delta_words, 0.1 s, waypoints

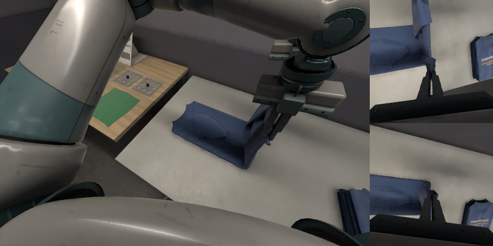R 354 308 376, 16 98 -9, 84 -19 -50, 4. L 241 308 183, 16 98 -10, 85 -19 -50, 6. Base. Camera 565, 0 81 59, 100 0 0

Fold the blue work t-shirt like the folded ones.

R right 30 near 25 ccw 2 close 4 L right 30 near 25 ccw 2 close 2 B513520508
